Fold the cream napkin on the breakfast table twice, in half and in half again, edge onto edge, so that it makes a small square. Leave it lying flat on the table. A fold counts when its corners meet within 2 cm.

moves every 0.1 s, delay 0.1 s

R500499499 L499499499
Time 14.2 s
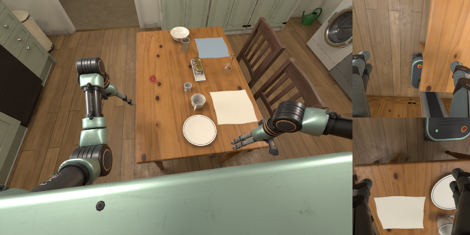C562 R581652300500600500401500488126t500425646i512574647m488574647e638559256 L427652350500600500599500512126t500575645i512426647m488426647e436617274

R500496499e500497500 L499496499
R500489498e500490501 L499490499e500490501
R500483498e500484500 L500484499e500484500
R500483498e500484499 L500484499e500483500
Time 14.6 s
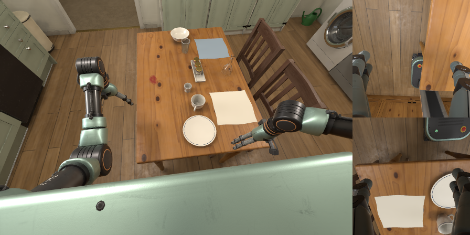C562 R581652300500600500401500488126t500425646i512574647m488574647e638560256 L427652349500600500599500512126t500575645i512426647m488426647e436618274

R500489498e500490500 L500489498e500489500
Re500496500
L499499499
hold
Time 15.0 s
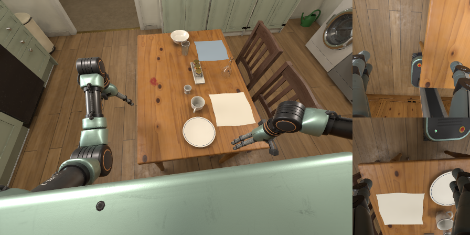C562 R582652300500600500401500488126t500425646i512574647m488574647e638559256 L427652349500600500599500512126t500575645i512426647m488426647e436617274

hold
hold
R502500504501500499500t500502501i500498501m500498501e497531480
R502503508t500507503i500495502m500495502e489561464
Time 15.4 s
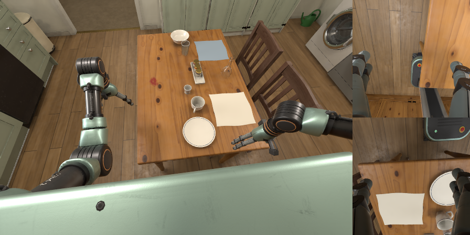C562 R582652301500600500401500488126t500425646i512574647m488574647e638559256 L427652349500600500599500512126t500575645i512426647m488426647e436617274

R501506509500500500500t500503501i500498501m500498501e482563467
R501506509t500507502i500495502m500495502e480549479 L500499499
R501505510500500500500t500511503i500491503m500491503
R501505510t500512503i500490502m500490502
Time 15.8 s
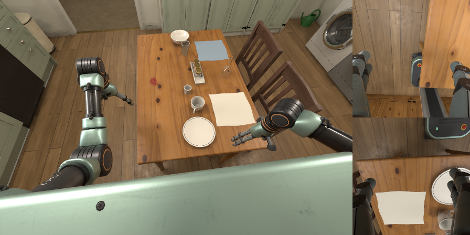C562 R582655305500600500401500488120t500432648i512569649m488569649e632582245 L427652350500600500599500512126t500575645i512426647m488426647e436617274

R501506510t500508502i500494501m500494501
R502507512t500491497i500508497m500508497
R504513524500501500500t500496498i500504499m500504499
R505520537500502500500t500492497i500506498m500506498
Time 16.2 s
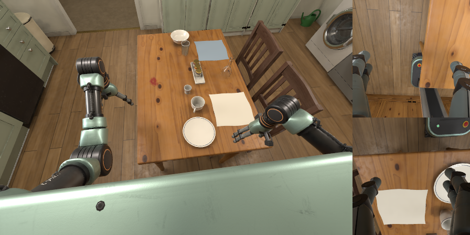C562 R584658311500600500401500488113t500436649i512566649m488566649e625594242 L427652350500600500599500512126t500575645i512426647m488426647e436617274

R505524543t500504500i500497500m500497500
R506525544t500497498i500501498m500501498
R505527543501501499500t500499498i500504498m500504498
R505528541t500505499i500501500m500501500
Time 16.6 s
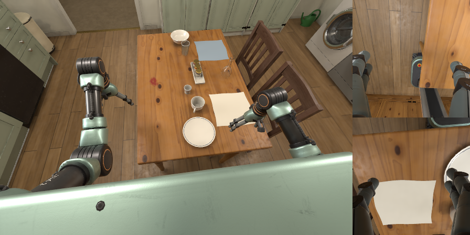C562 R586669329499600499401499490114t500434647i512566648m488566648e607614250 L427652350500600500599500512126t500575645i512426647m488426647e436617274

R505529540t500500499i500501499m500501499
R506529540t500506501i500494501m500494501
R506530538501501500500t500496499i500500499m500500499
R505531535t500502500i500499500m500499500
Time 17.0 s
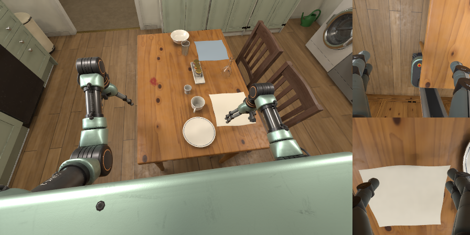C562 R588682346499600499400499491110t500438647i512565648m488565648e592619265 L427652349500600500599500512126t500575645i512426647m488426647e436617274

R504527528t500508501i500494501m500494501
R504521520t500501500i500499500m500499500
R504517515t500494499i500501499m500501499
R503516512
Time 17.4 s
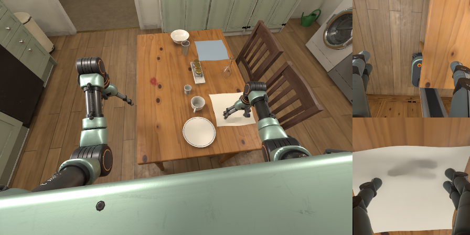C562 R590693357498600499400498491106t500440647i512563648m488563648e585617279 L427652349500600500599500512126t500575645i512426647m488426647e436617273

R502510507
hold
hold
hold
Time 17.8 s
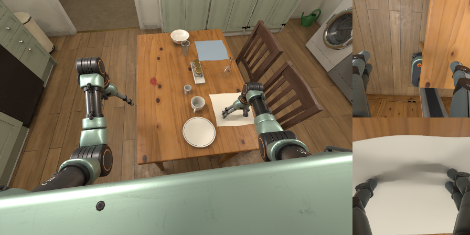C562 R590697360499600499400499491115t500434646i512565647m488565647e582615284 L427652349500600500599500512126t500575645i512426647m488426647e436617273

hold
hold
R500498499
R500497498
hold
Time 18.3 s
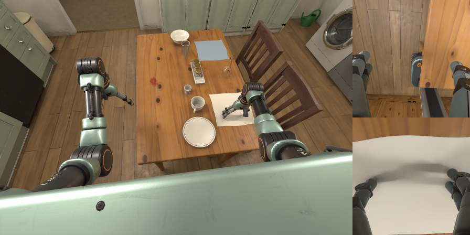C562 R590697360499600500400499491115t500433646i512566647m488566647e582616284 L427652349500600500599500512126t500575645i512426647m488426647e436617274

hold
hold
R499500499
R499501499
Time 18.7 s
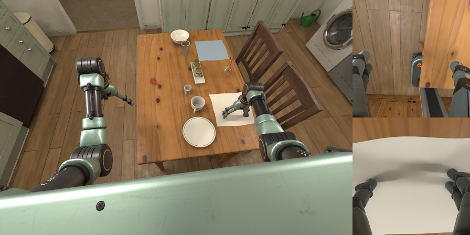C562 R590696360499600500400499492115t500433646i512566647m488566647e582616284 L427652349500600500599500512126t500575645i512426647m488426647e436617274

R499501499
R500501499
R501502494
R502502484
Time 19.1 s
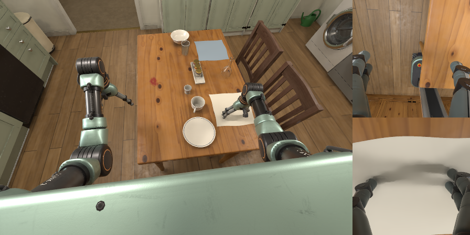C562 R590697360499600500400499492115t500433646i512566647m488566647e582616284 L427652349500600500599500512126t500575645i512426647m488426647e436617274

R503502476
R504502472500500500500
R505502472500499500500t500501500
R504502472
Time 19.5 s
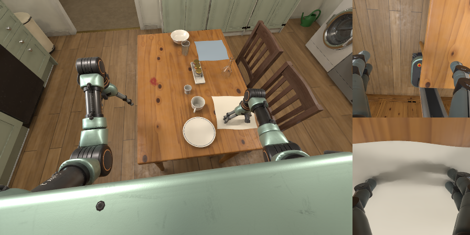C562 R592698351500600500400500491116t500433645i512566647m488566647e585619275 L428652349500600500599500512126t500575645i512426647m488426647e436617274

R504502472t500501500
R505502472
R505502473i500499500
R505502472m500499500
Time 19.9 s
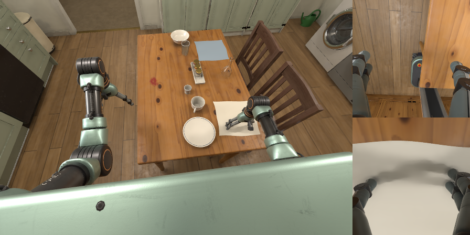C562 R594698341500600500400500490116t500433645i512566646m488566646e591621264 L427652349500600500599500512126t500575645i512426647m488426647e436617274

R504502472
R504502471499499500500t500502501i500499501
R504502472
R505502472i500498501
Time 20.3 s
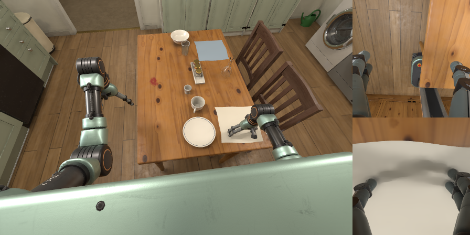C562 R595698330500600500401500489116t500433645i512566646m488566646e596620254 L427652350500600500599500512126t500575645i512426647m488426647e436617274

R505503472
R505502472
R504502474500499501500
R504502476
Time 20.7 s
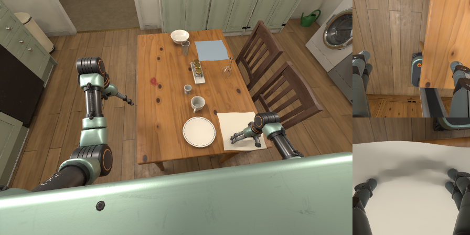C562 R597698320500600500401500489115t500434646i512566647m488565646e602617244 L427652350500600500599500512126t500575645i512426647m488426647e436617274

R503502479i500497500
R503502482t500501500
R502502488
hold
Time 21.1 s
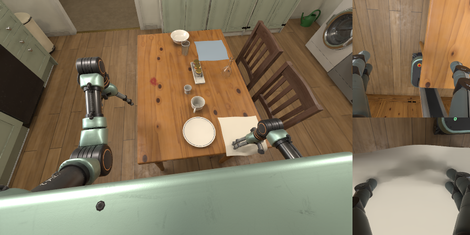C562 R598698313500600501401500488114t500433645i512564646m488565646e606614238 L427652350500600500599500512126t500575645i512426647m488426647e436617274

hold
Ri500500501
hold
hold
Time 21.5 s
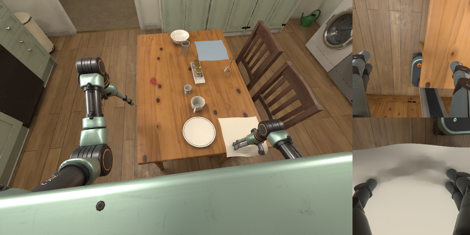C562 R598698312499600501401499488114t500433645i512564647m488565646e607613237 L427652350500600500599500512126t500575645i512426647m488426647e436617274

Ri500501500
Rt500501501i500501500
hold
Ri500501500
hold
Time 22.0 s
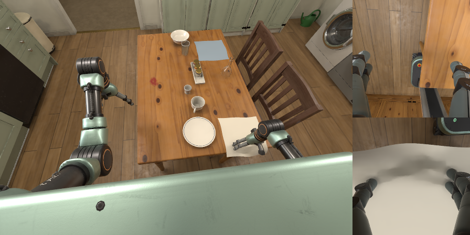C562 R598698312499600500401499488114t500434646i512565647m488565646e607613237 L427652350500600500599500512126t500575645i512426647m488426647e436617274

Ri500501500
R501502496499499500500
R504502493499495500500
R504502492500494501500
R503502494500496501500
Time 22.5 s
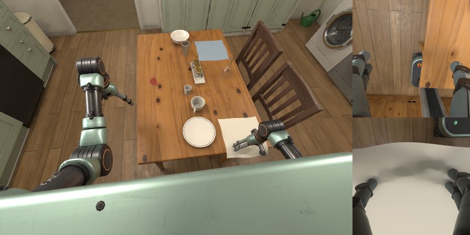C562 R599698311500600500401500484115t500434646i512566647m488565646e608613237 L427652350500600500599500512126t500575645i512426647m488426647e436617274

hold
Rt500500499
R501502498
Ri500499500
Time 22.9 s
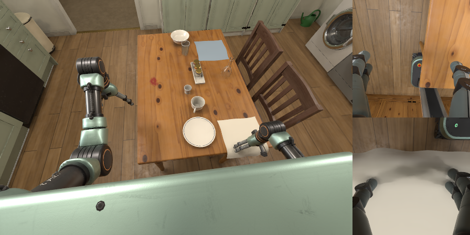C562 R599698310500600500402500481115t500434645i512566647m488565646e608612236 L427652350500600500599500512126t500575645i512426647m488426647e436617274

hold
Rt500500501
Ri500498500
hold
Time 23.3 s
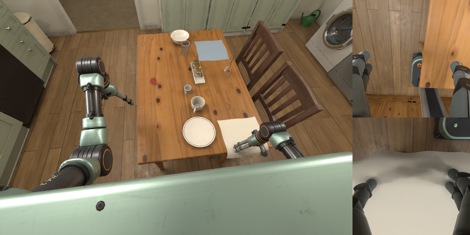C562 R599698310499600500402499481115t500434645i512566646m488565646e609612236 L427652350500600500599500512126t500575645i512426647m488426647e436617274

hold
hold
hold
hold
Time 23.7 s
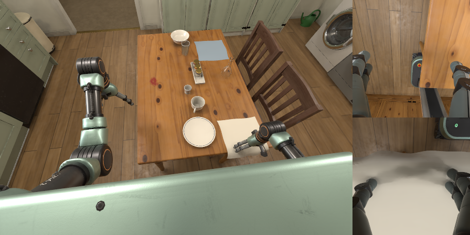C562 R599698310500600500402500481114t500434646i512565646m488565646e609612236 L427652350500600500599500512126t500575645i512426647m488426647e436617274

hold
hold
hold
Ri500500501
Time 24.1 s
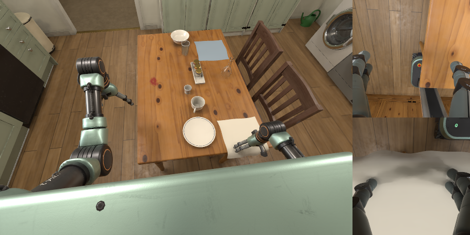C562 R599698310500600500402500481115t500434646i512565646m488565646e609612236 L427652350500600500599500512126t500575645i512426647m488426647e436617274

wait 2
R500489497501500500500t500501500i500498500m500498500
R498479495503500500500t500502501i500499501m500498501
R491479487508501501500t500506501i500496501m500495501
R485484478514502502500t500507501i500496501m500495501
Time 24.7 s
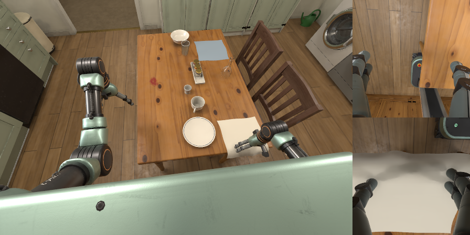C562 R599694309500600502402500481113t500434646i512564647m488564647e612608234 L427652350500600500599500512126t500575645i512426647m488426647e436617274

R482488475515507503500t500505499i500495499m500494500
R484491478513512504500t500508499i500492499m500493499
R487495483510515506500t500507499i500491499m500497499
R489498486508516506500t500507500i500497500m500496500
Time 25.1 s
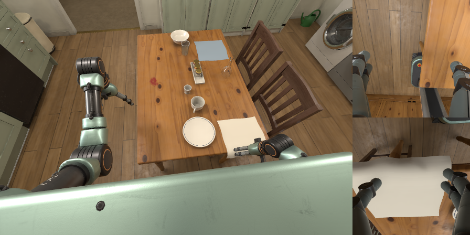C562 R592689301498598521400500491098t500442646i512558647m488557647e620596223 L427652350500600500599500512126t500575645i512426647m488426647e436617274

R491499488507517506500t500504500i500496500m500495500
R492500488506517507500t500499500i500496500
R492500489506517507500t500499500m500495500
R493500489506517507500t500501500i500496500m500495500
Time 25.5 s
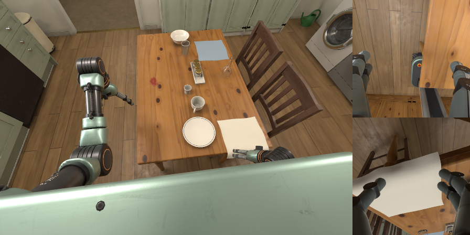C562 R588688296495595532402490515086t500448646i512552647m488552647e620592215 L427652350500600500599500512126t500575645i512426647m488426647e436617274

R493501490505517507500t500503500i500496500
R493502490504517508500t500504500i500496500m500496500
R493503491504518508500t500504500i500497500
R494503491505517507500t500503500i500497500m500497500
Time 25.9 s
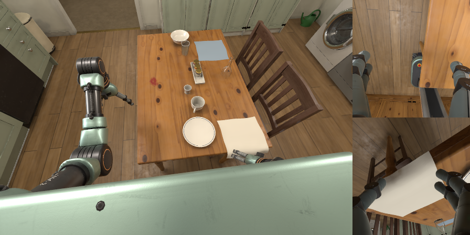C562 R585689293495591540410478538080t500450646i512547647m488547647e616592208 L427652350500600500599500512126t500575645i512426647m488426647e436617274

R494502491505517507500t500503500 L499499499
R495502491505517507500t500503500i500497500m500497500
R495502493505518506500t500503500m500498500
R495503493506518506500t500501500m500498500
